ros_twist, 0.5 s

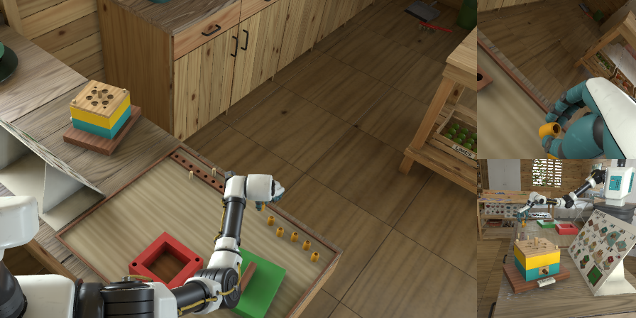R 543 -558 75, 0 0 -100, 85 -53 0, 15, tips 15 30 124, 24 59 125, 6 60 125, -10 40 62, -21 40 56. Base. Camera -401 -261 1288, 68 -15 -72, -11 -99 10

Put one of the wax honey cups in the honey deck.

twist: {linear: {x: 0.008, y: 0.012, z: 0.198}, angular: {x: 0.01, y: -0.01, z: 0.48}}
gripper: {position: 0.000}
thumb: {thumb_x: 0.001, thumb_y: 0.004, thumb_z: 0.000}
index: {index_x: 0.000, index_y: 0.000, index_z: 0.000}
middle: {middle_x: 0.000, middle_y: 0.000, middle_z: 0.000}
ring: {ring_x: 0.000, ring_y: 0.002, ring_z: -0.006}
little: {little_x: -0.002, little_y: 0.002, little_z: -0.006}
cmd_vel: {linear: {x: 0.000, y: 0.000}, angular: {z: 0.000}}
